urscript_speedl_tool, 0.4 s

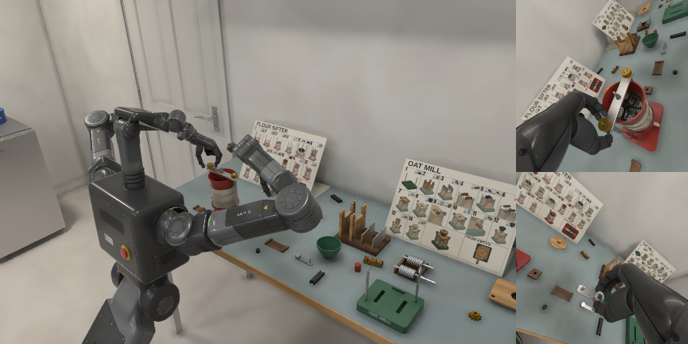R 5 709 1233, 0 100 0, 73 0 69, 15, tips 15 32 124, 24 62 125, 5 61 125, -10 43 56, -22 42 51. L -243 746 1546, 2 100 -1, -99 2 -13, 34, tips 15 -22 124, 24 -71 126, 6 -71 125, -10 -40 66, -21 -39 60. Base. Camera 991, -3 46 89, 100 6 0

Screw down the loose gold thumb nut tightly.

speedl(in_tool([-0.001, 0.001, 0.000, 0.00, 0.00, 0.00]), a=5) # right
rq_move(254) # right
set_thumb([0.000, 0.000, 0.000]) # right
set_index([0.000, 0.000, 0.000]) # right
set_middle([0.000, 0.000, 0.000]) # right
set_ring([0.000, 0.000, 0.000]) # right
set_little([0.000, 0.000, 0.000]) # right
speedl(in_tool([0.001, 0.000, 0.001, 0.01, -0.03, -1.62]), a=5) # left
rq_move(164) # left
set_thumb([0.000, 0.000, 0.000]) # left
set_index([0.000, 0.000, 0.000]) # left
set_middle([0.000, 0.000, 0.000]) # left
set_ring([0.000, 0.000, 0.000]) # left
set_little([0.000, 0.000, 0.000]) # left
set_base([0.000, 0.000, 0.000])
